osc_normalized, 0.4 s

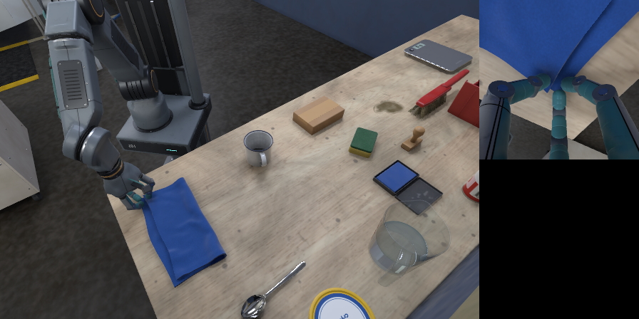R 470 160 18, -8 8 -99, 68 -72 -11, 13, tips 0 -21 147, 10 6 146, -10 6 146. Camera 810 558 662, -62 -17 -76, -19 98 -6

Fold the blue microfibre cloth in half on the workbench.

[0.000, 0.000, 0.000, 0.000, 0.000, 0.000, 0.91, 0.000, 0.073, -0.002, 0.000, 0.000, 0.000, 0.000, 0.000, 0.000]
